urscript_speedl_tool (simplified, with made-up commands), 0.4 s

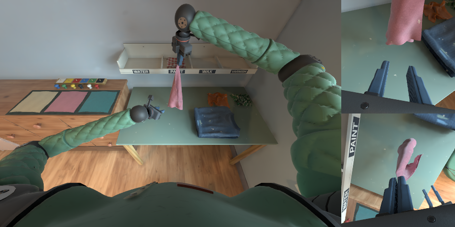R 50 337 626, -5 99 15, 53 15 -83, 2. L -67 583 480, 44 63 64, 80 6 -60, 30. Base. Head 0 52. Camera 1620, 0 79 61, 100 0 0

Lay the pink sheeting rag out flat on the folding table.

right: speedl(in_tool([-0.001, -0.011, 0.001, -0.01, -0.02, 0.54]), a=5)
right: rq_move(252)
left: speedl(in_tool([0.022, 0.044, 0.009, 0.15, 0.01, -0.20]), a=5)
left: rq_move(184)
set_base([0.000, 0.000, 0.000])
set_head([0.00, 0.00])
